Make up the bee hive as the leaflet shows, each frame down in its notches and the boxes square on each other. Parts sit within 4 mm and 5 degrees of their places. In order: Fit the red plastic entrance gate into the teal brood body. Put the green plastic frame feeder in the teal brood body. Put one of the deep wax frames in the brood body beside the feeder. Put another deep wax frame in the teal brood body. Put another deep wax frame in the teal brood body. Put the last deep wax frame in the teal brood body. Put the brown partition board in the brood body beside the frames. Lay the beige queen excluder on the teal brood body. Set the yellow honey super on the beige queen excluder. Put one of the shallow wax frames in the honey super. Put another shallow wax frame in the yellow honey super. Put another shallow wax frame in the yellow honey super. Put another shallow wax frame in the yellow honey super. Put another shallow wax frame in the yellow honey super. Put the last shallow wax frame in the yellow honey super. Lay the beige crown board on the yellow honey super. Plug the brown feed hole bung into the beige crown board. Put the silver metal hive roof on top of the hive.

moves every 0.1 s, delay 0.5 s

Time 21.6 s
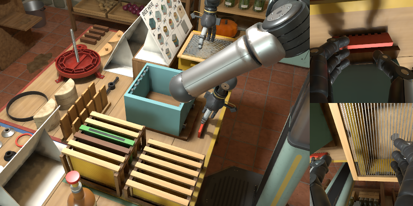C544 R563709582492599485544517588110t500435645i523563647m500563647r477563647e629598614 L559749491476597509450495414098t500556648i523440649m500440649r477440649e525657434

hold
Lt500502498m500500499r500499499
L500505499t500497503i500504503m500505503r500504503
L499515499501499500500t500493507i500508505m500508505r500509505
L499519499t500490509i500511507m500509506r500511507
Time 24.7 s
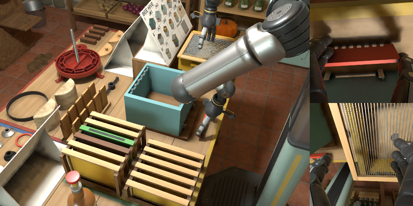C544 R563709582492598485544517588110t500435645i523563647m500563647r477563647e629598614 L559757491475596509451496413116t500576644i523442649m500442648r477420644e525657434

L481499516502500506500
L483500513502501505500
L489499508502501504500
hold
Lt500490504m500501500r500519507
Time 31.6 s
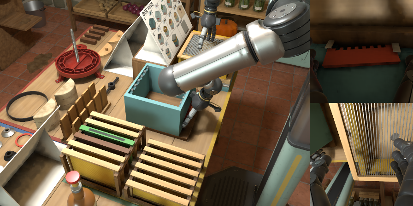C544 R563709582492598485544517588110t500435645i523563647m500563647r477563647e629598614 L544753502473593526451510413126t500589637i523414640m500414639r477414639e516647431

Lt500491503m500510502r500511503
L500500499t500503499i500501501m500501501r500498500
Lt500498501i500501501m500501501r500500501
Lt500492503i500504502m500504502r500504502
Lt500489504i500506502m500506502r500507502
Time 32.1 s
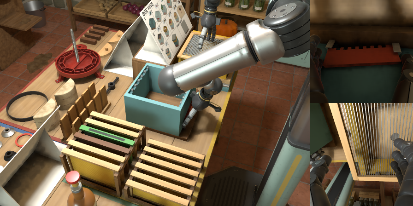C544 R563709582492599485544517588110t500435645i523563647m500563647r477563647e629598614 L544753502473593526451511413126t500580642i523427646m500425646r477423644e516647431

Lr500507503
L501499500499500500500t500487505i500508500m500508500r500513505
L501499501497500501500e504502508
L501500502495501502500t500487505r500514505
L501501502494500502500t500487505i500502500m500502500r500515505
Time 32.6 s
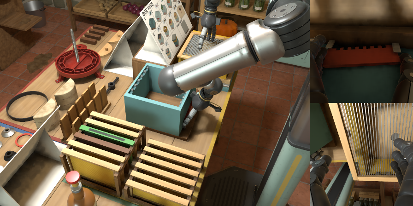C544 R563709582492599485544517588110t500435645i523563647m500563647r477563647e629598614 L544753501473593526451510413126t500578643i523434648m500433648r477423645e516647431

L501502502494500503500
L501503503494500503500
L501503502495500502500
L500504502496500501500
L500503501
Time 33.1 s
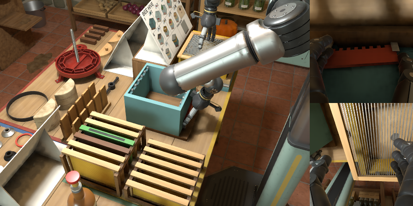C544 R563709582492599485544517588110t500435645i523563647m500563647r477563647e629598614 L544753501472593522451505413117t500577644i523443648m500442648r477423645e518649434

hold
L500500501
hold
Lt500487505r500513505
Lt500494503r500506503
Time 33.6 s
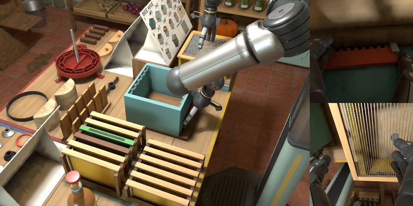C544 R563709582492599485544517588110t500435645i523563647m500563647r477563647e629598614 L545755502468594513451495413117t500577644i523443648m500442648r477424645e523653438

L500501501t500500501r500501500
Lt500501500i500499500m500499500r500500499
Lr500499499
Lt500499500i500498500m500498500r500498499
Lt500496502i500496499m500496499r500496499
L504495498t500495502i500499498m500498498r500500501
L510488495i500503498m500503498r500505503
L514483493i500507499m500507499r500510503
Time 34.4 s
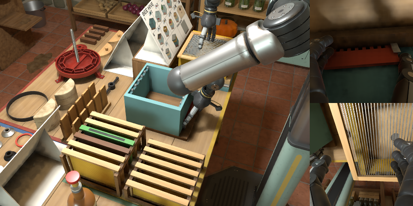C544 R563709582492599485544517588110t500435645i523563647m500563647r477563647e629598614 L545755502468594513451495413121t500581643i523443648m500442648r477423644e523653438

L516479492500500499500i500509500m500509500r500511502e504506497
L512472491499498496500i500511500m500510500r500510501e501502499
L506462489498497493500i500512500m500511500r500509500e490487506
L499454488496495490500i500512500m500511500r500510500e475465514
L494447488495494488500i500511500m500511500r500511500e464445515
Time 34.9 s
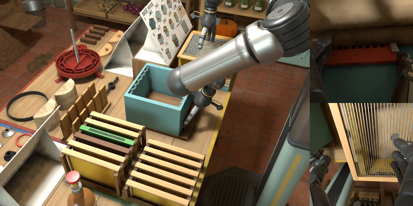C544 R563709582492599485544517588110t500435645i523563647m500563647r477563647e629598614 L547752501469594513451496413117t500577644i523443647m500442647r477423645e523654437

L489447486495494487500i500511500m500512500r500511500e462435506
L483450482495494487500i500512500m500512500r500511500e464432492
L474460479496495489500i500512500m500512500r500511500e470436479
L464470478498497491500i500511500m500512500r500511500e476438469
L455481476499498494500i500505500m500505500r500511500e483452460
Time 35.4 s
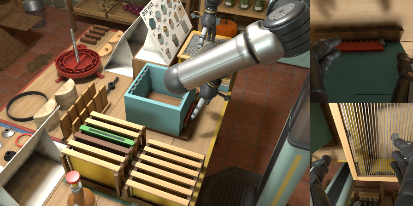C544 R563708582492599485544517588110t500435645i523563647m500563647r477563647e629598614 L551732496480598509455499411101t500576645i523460647m500457647r477440647e514642439

L450490475500499496500i500504500m500505500r500512500e491471455
L447496474m500503500r500512500
L446498475r500512500
L446499475501500500500r500512500
L445499474t500493502i500503499m500503499r500501499e504498465
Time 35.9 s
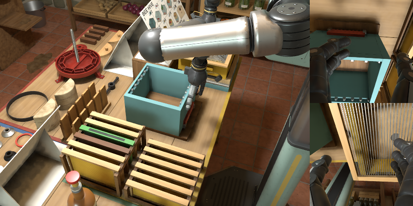C544 R563708582492599485544517588110t500435645i523563647m500563647r477563647e629598614 L537711486498600502462501407084t500576645i523476647m500475647r477457647e499609426

L446499474501500500500t500482506i500508498m500508498r500504499e504498473
L446499474t500497500i500499500m500501500r500503500
L447499474501500500500t500498499i500497501m500498501
L447499475t500499497m500496501r500503500
L447500475501500500500t500494498r500502500
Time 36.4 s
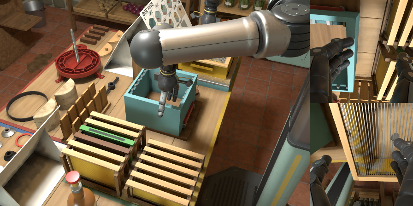C544 R563709582492598485544517588110t500435645i523563647m500563647r477563647e629598614 L507710473501600503463503407080t500576645i523479647m500478647r477474647e499604404

L448501476501500500500t500491499
L452506477t500489499
L458514480t500489500e497507517
L469518484t500488500e497509519
L479518490501500501500t500488500
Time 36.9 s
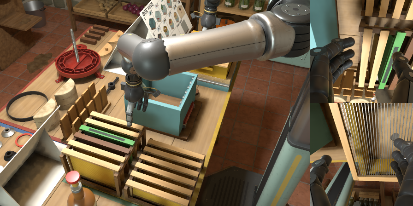C544 R563708582492599485544517588110t500435645i523563647m500563647r477563647e629598614 L477710459502600504463505407070t500566646i523479647m500479647r477477646e501602396

L491512495t500488500
L499505497t500488500
L501500499t500488500
Lt500488500
Lt500488500
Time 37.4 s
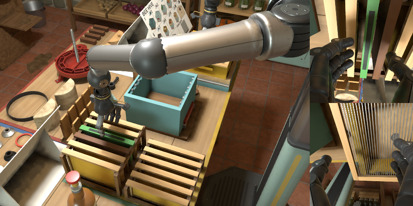C544 R563709582492599485544517588110t500435645i523563647m500563647r477563647e629598614 L453718449502600506463506407053t500549645i523479647m500479647r477478646e500606402

Lt500488500
Lt500493498i500503499m500503499r500504499
L502499500t500485495i500508498m500508498r500509498
Lt500498500i500499500m500499500r500499500
Lt500498500i500499500m500499500r500499500
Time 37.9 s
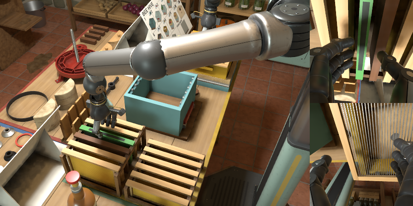C544 R563708582492599485544517588110t500435645i523563647m500563647r477563647e629598614 L452719448502600506463506407038t500535645i523479647m500479647r477478646e500607402

Lt500502502i500495501m500496501r500495501
hold
L500501499
L500509499
L501516499500500499500
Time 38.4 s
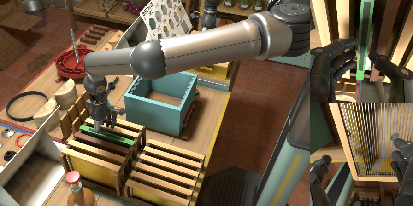C544 R563709582492599485544517588110t500435645i523563647m500563647r477563647e629598614 L453719448502600506463506407024t500522644i523481646m500481646r477481646e500607402

L501518498
L501516499
L501513499
L501510499t500498500i500502500m500502500r500501500
L501506498t500496500i500505500m500505500r500504500
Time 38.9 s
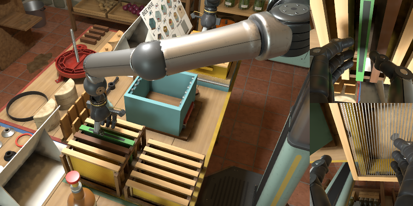C544 R563709582492599485544517588110t500435645i523563647m500563647r477563647e629598614 L452724448503600506463506407026t500523645i523478647m500479647r477479646e500610404

L501503498t500496500
Lt500501500i500505500m500505500r500504500
L501500499i500501500m500500499r500504500
Lt500496499i500502499m500503499r500501500
Lt500485495i500506498m500507498r500505499
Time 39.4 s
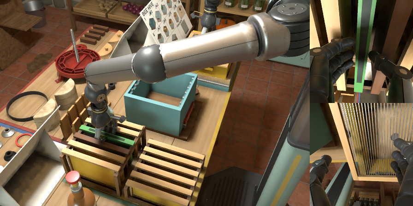C544 R563709582492599485544517588110t500435645i523563647m500563647r477563647e629598614 L452729448503600506463506407022t500521645i523480647m500481647r477480646e500614407

L501498499t500476490i500511496m500512496r500509496
L501490499t500476488i500512495m500513495r500511495
L501479499t500477489i500513495m500514495r500512495
L501464499t500478490
L502451499r500512496
L502442500e498465488
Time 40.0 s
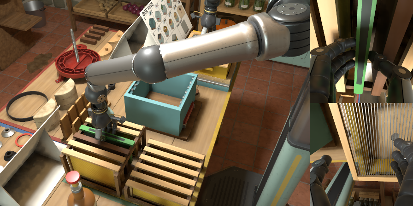C544 R563709582492599485544517588110t500435645i523563647m500563647r477563647e629598614 L452730448503600506463506407017t500518644i523483646m500483646r477483646e500614407

L502439500
L503440501
L506445504
L515461513
L524475523
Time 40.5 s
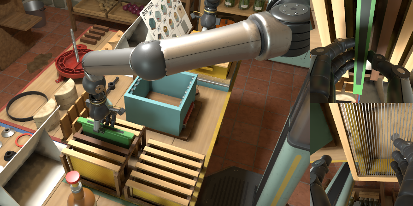C544 R563709582492599485544517588110t500435645i523563647m500563647r477563647e629598614 L452712448502600506463506407016t500517644i523483646m500483646r477483646e500601399

L535488533
L541496541e496493520
L545500544e496489526
L546500544e496494528
L547500544
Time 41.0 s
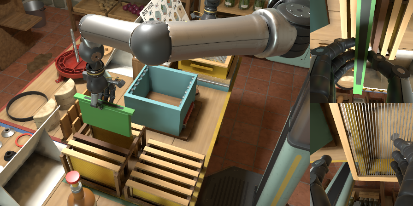C544 R563708582492599485544517588110t500435645i523563647m500563647r477563647e629598614 L457685452502600506463506407016t500517644i523483646m500483646r477483646e501589395

L545499543
L542500539
L539500537
L530499528t500479491m500513496
L519499517
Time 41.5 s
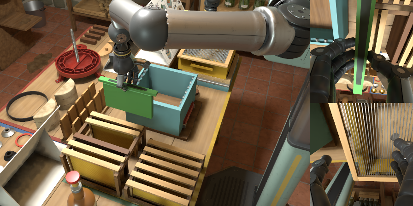C544 R563709582492599485544517588110t500435645i523563647m500563647r477563647e630599614 L480684475502600505463506407016t500517644i523483646m500483646r477483646e499586407

L509499507
hold
hold
Lt500480491i500512496r500511496
Li500511496m500512495
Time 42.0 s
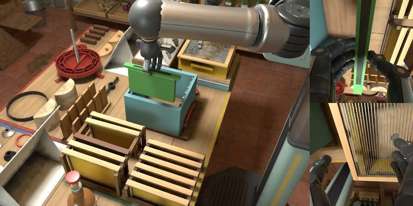C544 R563709582492598485544517588110t500435645i523563647m500563647r477563647e629599614 L499684495502600505463506407016t500517644i523483646m500483647r477483646e498588422

hold
L501506499t500481491e500501504
L501517498e500507506
L500532497
L500546497
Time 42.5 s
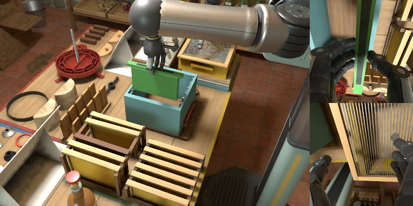C544 R563709582492599485544517588110t500435645i523563647m500563647r477563647e629599614 L500684496503600506463506407016t500517644i523484646m500484647r477483646e498588422

L500550498500500500500
L500546498
L501535498
L501524498m500512496e502514506
L501518499t500491496i500505498m500506498r500505498e502510506
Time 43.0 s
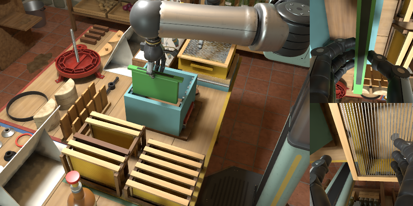C544 R563709582492599485544517588110t500435645i523563647m500563647r477563647e629598614 L500695496503600505463506407016t500517644i523484646m500484646r477483646e498596424

L501516498t500501500i500500501m500500501r500500501e502510505
L501511498i500499500m500499500r500499500e501506505
Le500502503
Lt500502500i500500499m500500499r500500499
Li500499499m500499499r500499499
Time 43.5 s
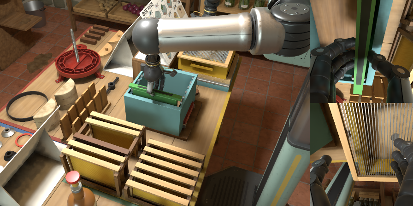C544 R563708582492598485544517588110t500435645i523563647m500563647r477563647e629598614 L500717496503600505463506407017t500518644i523483646m500484646r477483646e499607428

Lt500504500i500498499m500498499r500498499
L500495497t500505501
L500486497t500506502
L495480493r500500501
L488480487t500502501i500500501
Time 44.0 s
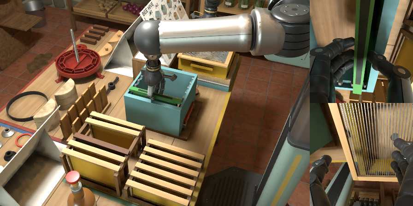C544 R563709582492599485544517588110t500435645i523563647m500563647r477563647e629598614 L500720496503600505463506407020t500518643i523481647m500481647r477480646e499608429

L476485478
L465493468
L459498462r500499500
L456500460e500493479
L455500460i500499500
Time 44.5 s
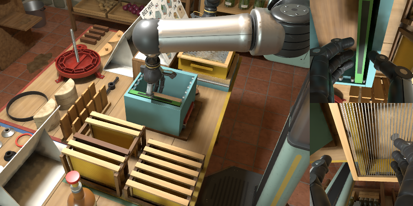C544 R563709582492599485544517588110t500435645i523563647m500563647r477563647e629598614 L499714494503600505463506407026t500523645i523479646m500479646r477479646e498604425

L455499460
L459504462
L463512466
L473518474
L483518484
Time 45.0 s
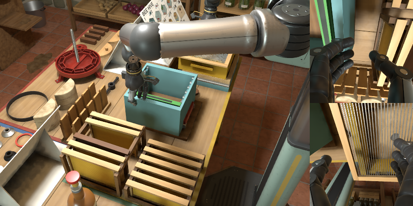C544 R563708582492599485544517588110t500435645i523563647m500563647r477563647e629598614 L475711474503600505463506407026t500523645i523479647m500479646r477478647e498600411

L492512492
hold
L501500499
hold
hold
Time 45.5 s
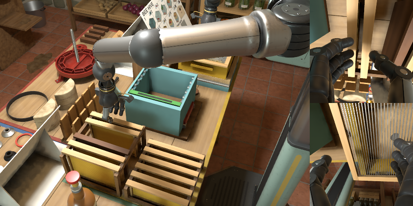C544 R563709582492599485544517588110t500435645i523563647m500563647r477563647e629598614 L457717459503600506463506407026t500523645i523478647m500479646r477478647e499605409

L501501499
L501507500500499500500
L502514501500498501500
L503516502500498501500
L502515501
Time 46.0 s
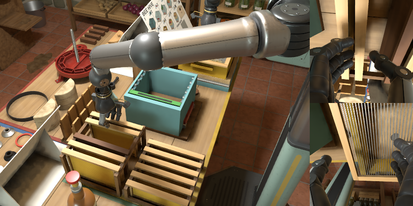C544 R563709582492599485544517588110t500435645i523563647m500563647r477563647e629598614 L456720458503600505463506407026t500523645i523478647m500479646r477478647e499606409

L501512500
L502510499t500499500i500502500r500502500
L502506499t500495500i500505500m500504501r500505500
L501503499i500505500
L501501499t500495500i500499500m500504500r500505500
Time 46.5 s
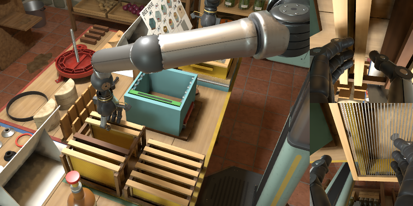C544 R563709582492599485544517588110t500435645i523563647m500563647r477563647e629598614 L456727459502600505465506407026t500523645i523478647m500479646r477478647e499610412

L501500499500499500500t500499500i500501500m500501500r500501500
Lt500491496i500505498m500504498r500504498
Lt500482492i500510496m500509496r500509496
Lt500477489i500512495m500512495r500512495
Li500512496
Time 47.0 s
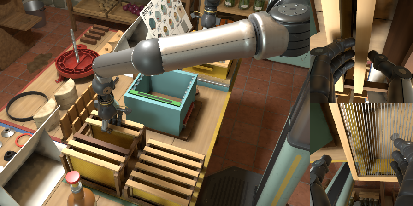C544 R563709582492599485544517588110t500435645i523563647m500563647r477563647e629598614 L457730459502600506465506407020t500520645i523483647m500482647r477482647e500613413

L501498498t500477489i500512496r500512496
Lm500512496
Li500513496
hold
hold
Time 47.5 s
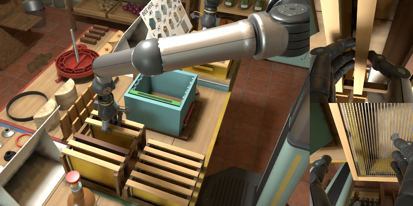C544 R563709582492599485544517588110t500435645i523563647m500563647r477563647e629598614 L457730459502600505466506406016t500518644i523484646m500484646r477484646e500613413

L501490499e498493502
L501479499e498484497
L501465499
L501454498
L501444499
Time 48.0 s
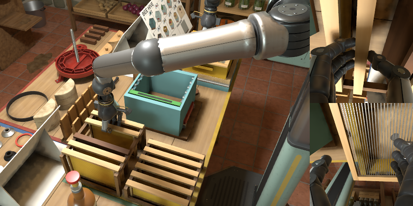C544 R563709582492599485544517588110t500435645i523563647m500563647r477563647e629598614 L457729459502600505466506406016t500518644i523484646m500484646r477483646e500613413

L502439499
L502437500e502466491
L504442501e503466494
L510453508
L519467517
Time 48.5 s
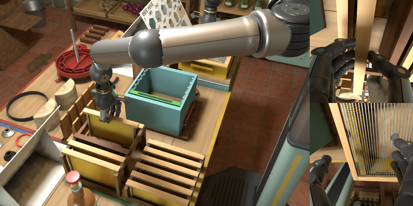C544 R563709582492599485544517588110t500435645i523563647m500563647r477563647e629598614 L456709458502600506466506406016t500518644i523484646m500484646r477483646e499599406

L531484528500501500500
L539494537t500478490
L545499542500501499500
L546499543500501499500e497499529
L547500543500501500500
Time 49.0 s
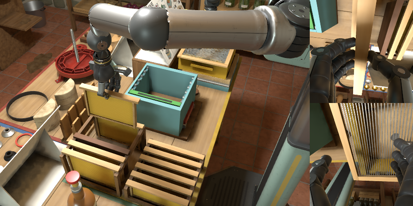C544 R563708582492599485544517588110t500435645i523563647m500563647r477563647e629598614 L462681464502600506466506406016t500518644i523484646m500484646r477484646e500584401

L546500543500501500500
L545500541
L541500537501501499500
L531500528
L520500517e503499522
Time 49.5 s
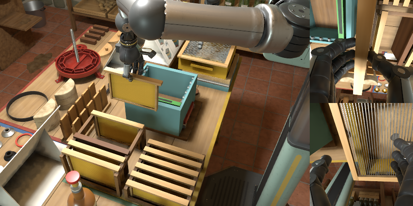C544 R563709582492599485544517588110t500435645i523563647m500563647r477563647e629598614 L484681485501600505464505407016t500518644i523484646m500484646r477484646e499583413

L511499507e502497512
Le501499504
L501499498
hold
L500500499
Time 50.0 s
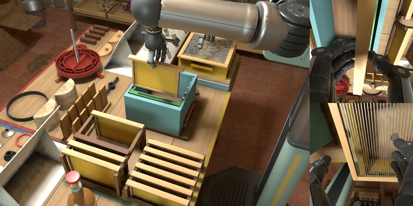C544 R563709582492598485544517588110t500435645i523563647m500563647r477563647e629598614 L503681503502600505463506407016t500518644i523484646m500484646r477484646e500585430

L500509499
L501520499
L500533498
L499543498
L500549498500500500500
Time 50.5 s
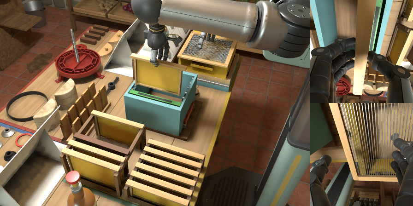C544 R563708582492599485544517588110t500435645i523563647m500563647r477563647e629598614 L504681504503600506463506407016t500518644i523484646m500484646r477484646e500584430

L500548499
L500541499
L500532498e503519507
L501524498e503513507
L501517499t500484493i500510496m500509497r500509497
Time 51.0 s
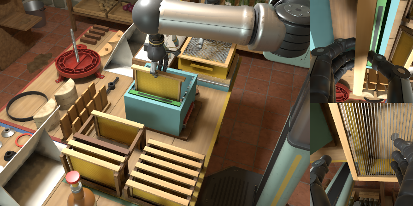C544 R563709582492599485544517588110t500435645i523563647m500563647r477563647e629598614 L504701504503600505463506407016t500518644i523484646m500484646r477484646e499597433

L500515498t500494498i500503499m500503499r500503499
L501513498t500501500i500499500m500499500r500499500
L501507499
Lt500501500r500499500
L500501497t500502500i500500499m500500499
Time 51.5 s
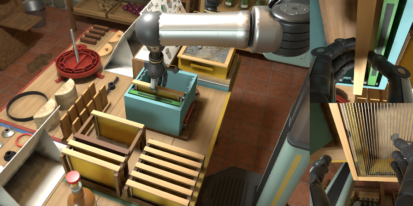C544 R563709582492598485544517588110t500435645i523563647m500563647r477563647e629598614 L503718504503600505463506407016t500518644i523484646m500484646r477483646e501607437

Lt500503501i500499500m500499500r500499500
Lt500504501i500499500m500498500r500499500
L500499497t500505501i500499500
L499491497
L498481495t500506501m500501500
